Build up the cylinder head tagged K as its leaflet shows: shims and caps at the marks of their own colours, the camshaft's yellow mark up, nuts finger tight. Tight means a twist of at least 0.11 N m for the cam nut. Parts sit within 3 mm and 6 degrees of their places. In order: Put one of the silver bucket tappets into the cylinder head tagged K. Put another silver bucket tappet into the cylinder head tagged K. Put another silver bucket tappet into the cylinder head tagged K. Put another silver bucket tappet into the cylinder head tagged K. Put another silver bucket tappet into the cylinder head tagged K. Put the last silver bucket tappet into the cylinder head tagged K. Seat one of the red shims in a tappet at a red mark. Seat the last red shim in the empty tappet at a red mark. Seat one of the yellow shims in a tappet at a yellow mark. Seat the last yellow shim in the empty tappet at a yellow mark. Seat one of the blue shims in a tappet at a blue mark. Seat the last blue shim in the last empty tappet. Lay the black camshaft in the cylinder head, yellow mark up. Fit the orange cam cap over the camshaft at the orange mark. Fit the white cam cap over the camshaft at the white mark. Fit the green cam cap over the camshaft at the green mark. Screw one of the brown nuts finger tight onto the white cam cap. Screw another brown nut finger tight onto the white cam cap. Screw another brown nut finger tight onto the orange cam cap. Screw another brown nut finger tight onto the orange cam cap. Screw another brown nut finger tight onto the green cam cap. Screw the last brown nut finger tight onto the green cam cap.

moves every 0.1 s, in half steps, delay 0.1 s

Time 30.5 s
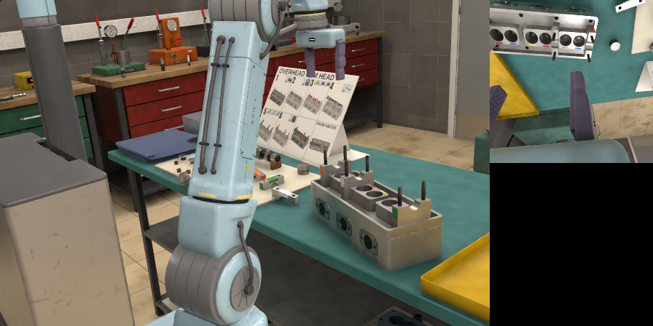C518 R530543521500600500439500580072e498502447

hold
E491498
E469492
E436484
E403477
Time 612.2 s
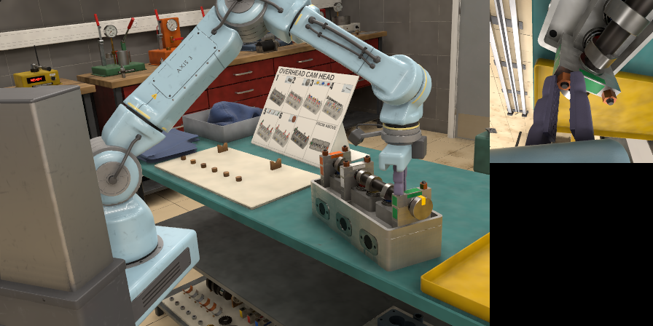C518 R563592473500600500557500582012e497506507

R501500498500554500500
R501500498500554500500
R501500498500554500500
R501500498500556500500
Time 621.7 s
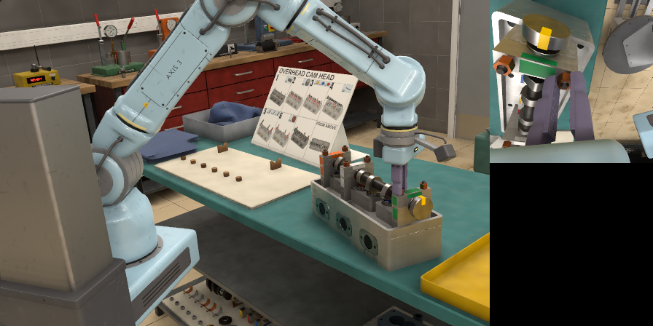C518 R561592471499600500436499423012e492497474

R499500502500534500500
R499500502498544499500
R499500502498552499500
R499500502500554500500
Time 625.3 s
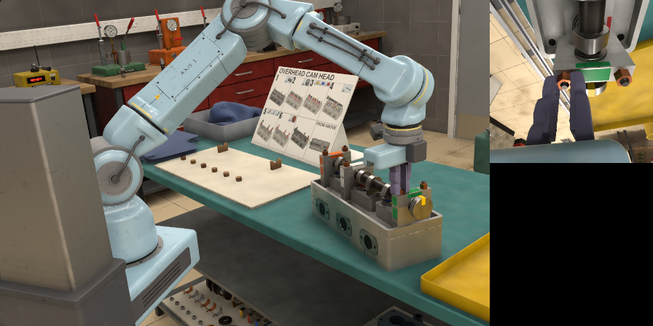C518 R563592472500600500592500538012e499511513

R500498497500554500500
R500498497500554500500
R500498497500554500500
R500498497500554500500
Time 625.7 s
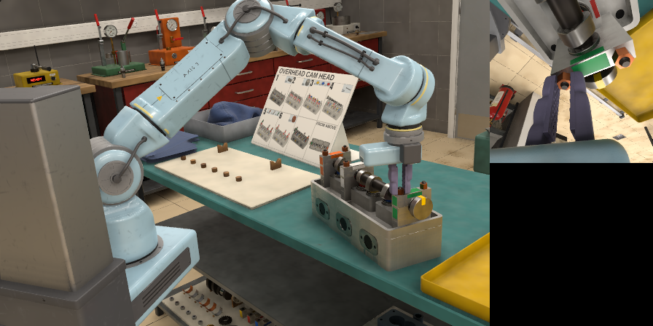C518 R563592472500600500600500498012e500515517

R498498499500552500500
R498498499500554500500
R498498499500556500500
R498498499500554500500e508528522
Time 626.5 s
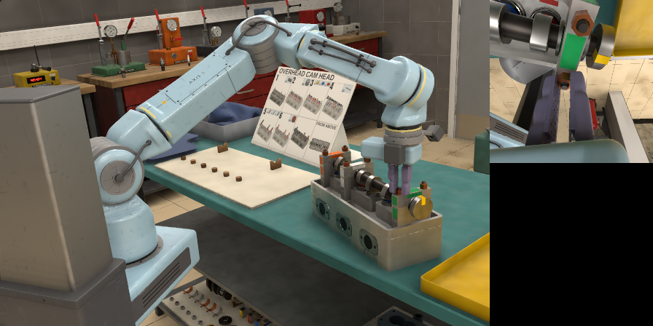C518 R562592471500600500566500425012e503525524

R498498499500554500500
R497498500500554500500
R497498500500554500500
R497498500500554500500
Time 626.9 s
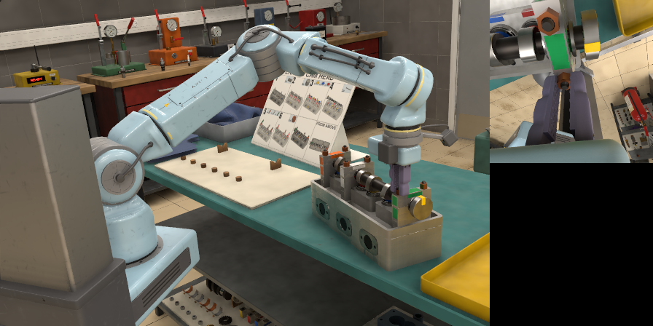C518 R562592470500600500531500405012e504530527

R497498500500554500500
R497498500500554500500e507532514
R497498500500554500500
R497498500500554500500
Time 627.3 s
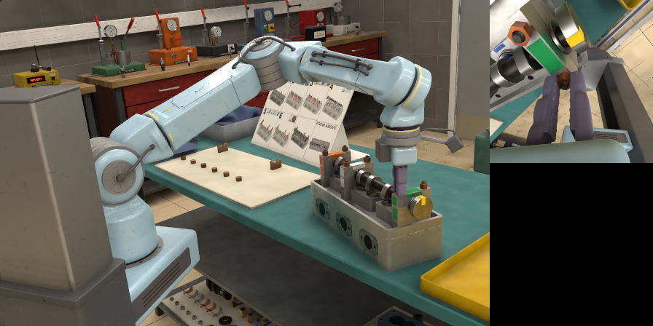C518 R561592470500600500490500400012e506536530

R497498500500554500500
R497498500500546500500
R497498500500538500500
R499498502500528500500
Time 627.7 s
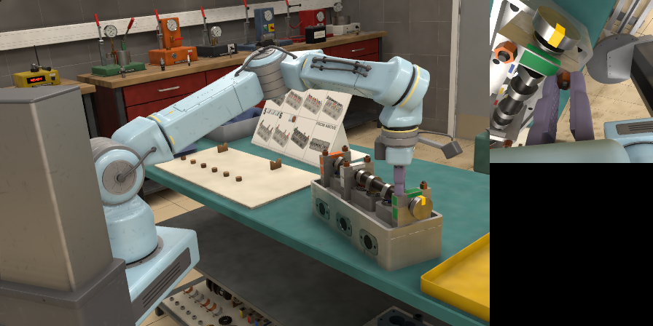C518 R561592471500600500456500410012e507541532

R500498500500520500500
hold
R500498500500504500500
hold
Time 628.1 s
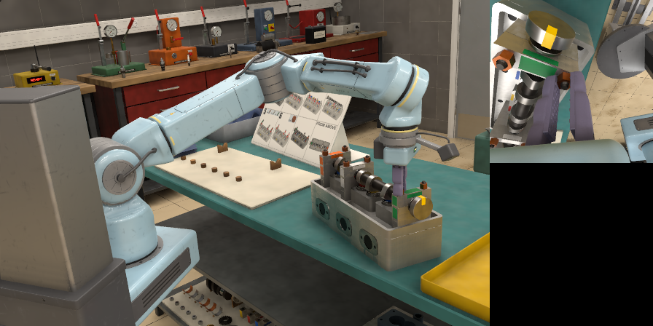C518 R561592471500600500448500415012e507543532

hold
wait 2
R500498500500506500500
R500498500500514500500
R500498500500518500500
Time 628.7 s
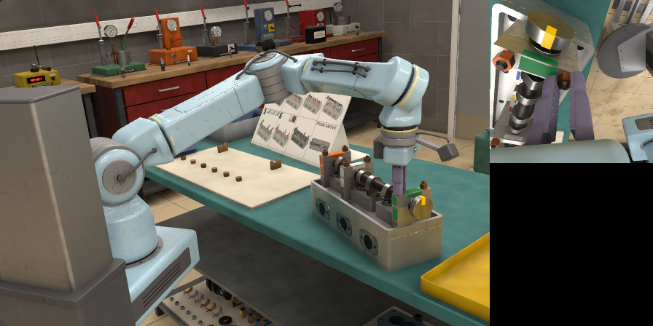C518 R561592471500600500445500417012e507543532

R500498500500520500500
R500498500500520500500
R500498500498518499500
hold
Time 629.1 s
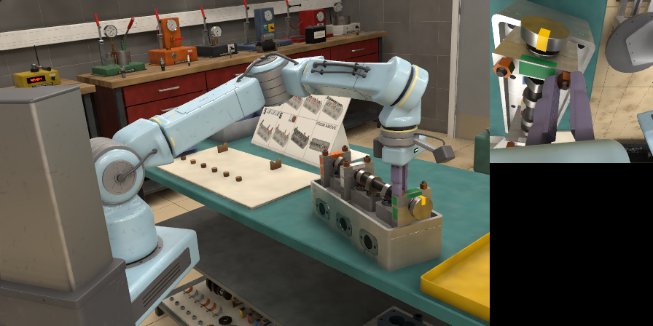C518 R561592471500600500433500425012e508545533

R500498500500504500500
hold
hold
hold
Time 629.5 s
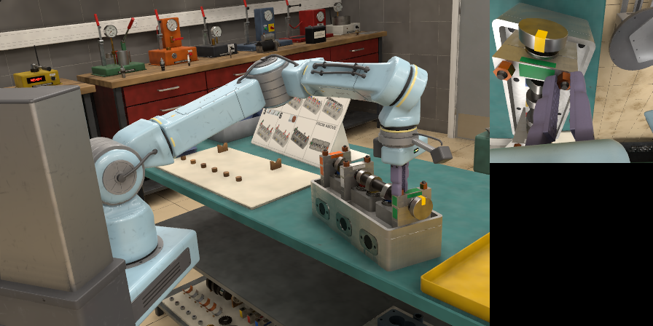C518 R561592471500600500431500428012e508546533

hold
R500496500
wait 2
R500496500500506500500
R500496500500512500500
R500496500500514500500
R500496500500514500500
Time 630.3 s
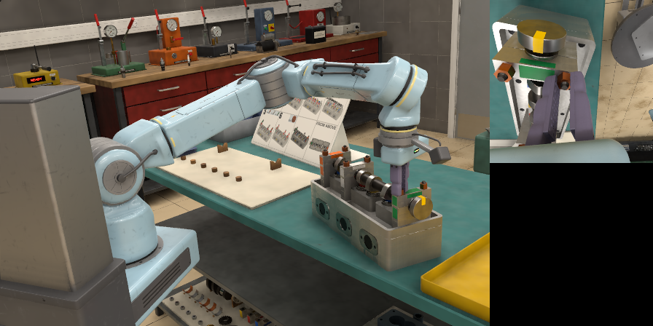C518 R560592471500600500427500432012e508547533

hold
R500496500500504500500
hold
hold
R500496500500508500500
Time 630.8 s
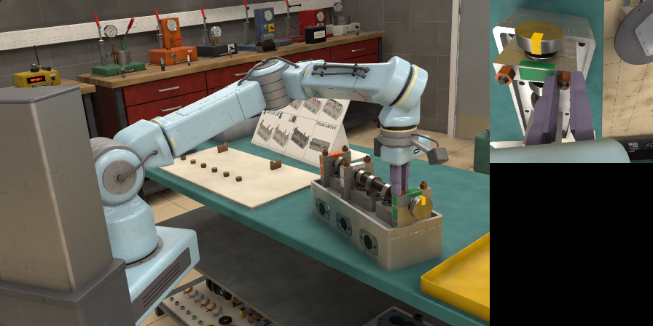C518 R560592471499600500424500435012e508547533

R500496500500514500500
R500496500500516500500
R500496500498516499500
hold
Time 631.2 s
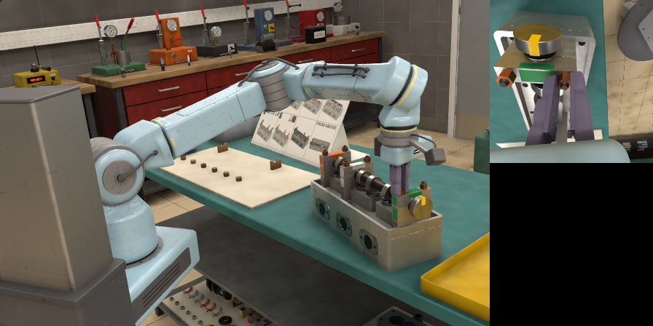C518 R560592471499600500419499442012e508549533

R500496500500504500500
hold
hold
R500496500500502500514
R500496500500502500508
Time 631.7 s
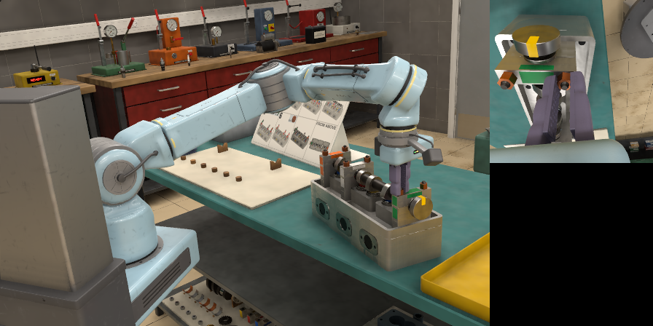C518 R560592471499600500417499444012e508549533

hold
hold
R500500500
R496498499
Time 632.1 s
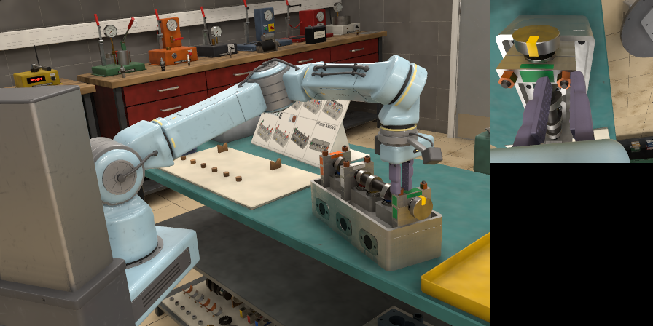C518 R560592471499600500417499445020e508548533

hold
hold
hold
R498500499
hold
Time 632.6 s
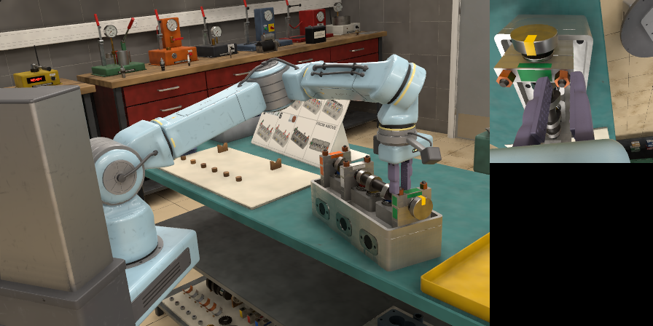C518 R560592471500600500417499445020e508548534

R500496500
R502488501
R501476498500500500540
R500466497500500500540e497480495
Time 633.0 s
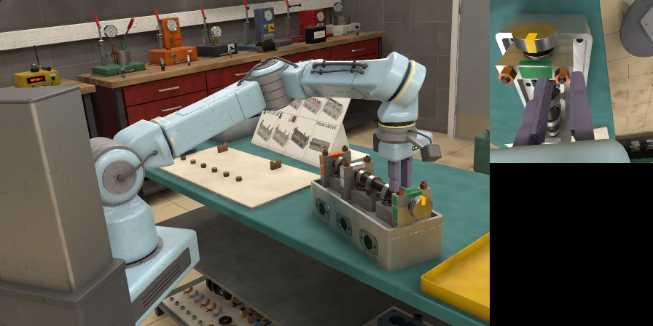C518 R560589471500600500417499445020e508546533

R499454494500498500540e498472490
R502444488500494500540
R503440477500492500532
R507440469500490500500
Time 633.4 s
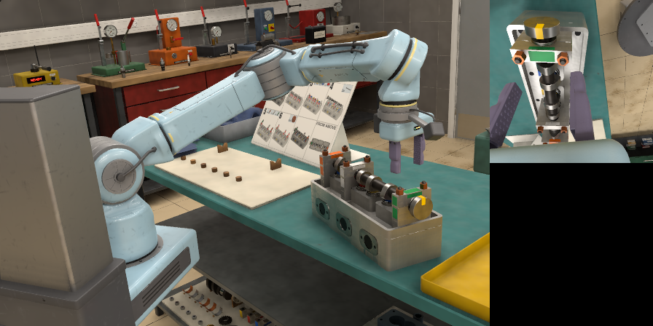C518 R560578468500600500419499442068e507538529

R511440465501490498500
R511446462501492498500
R511454465500494500500
R510462469500494500500
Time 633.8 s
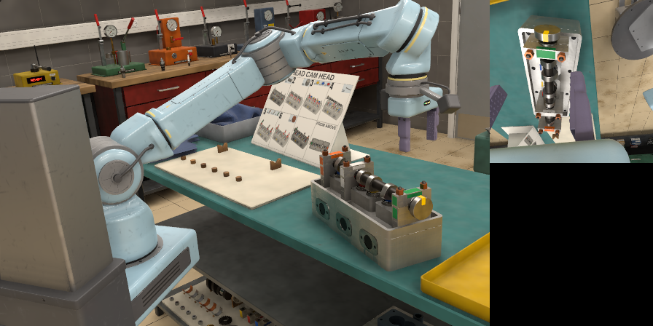C518 R562566460500600500423500437072e508529520

R508470475500494500500
R506478484
R502488491500498500500
R501496496
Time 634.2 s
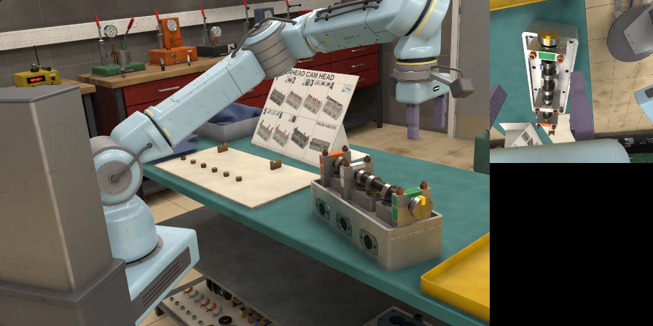C518 R563561457500600500425500434072e508525514

hold
R500500500
hold
hold
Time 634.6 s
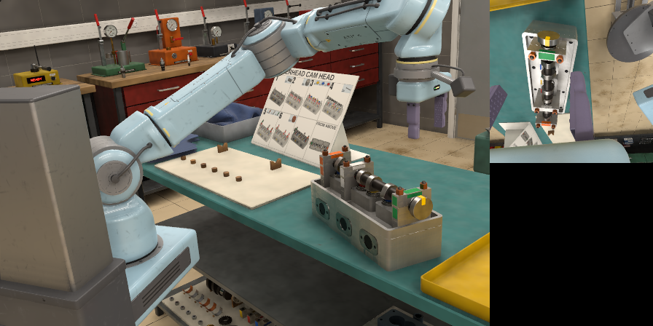C518 R563561456500600500425500434072e508525514

hold
hold
hold
hold
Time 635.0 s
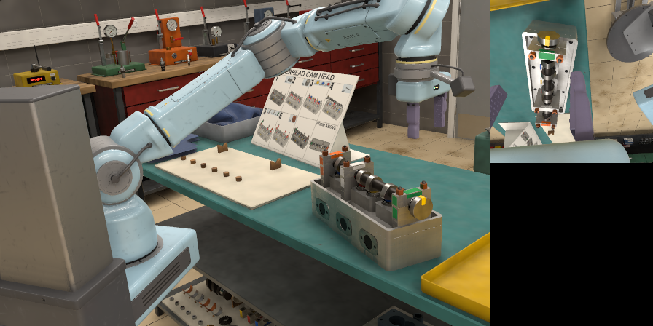C518 R563561456500600500425500434072e508525514

hold
hold
hold
hold
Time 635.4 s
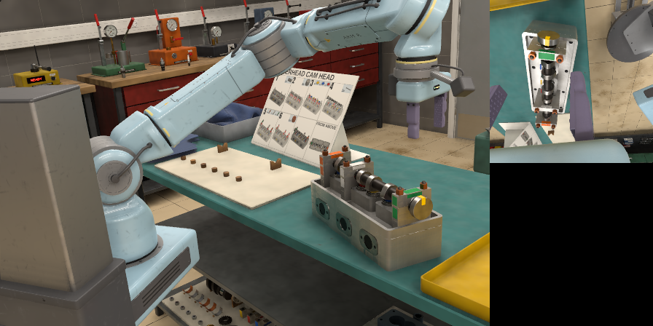C518 R563561456500600500425500434072e508525514

done
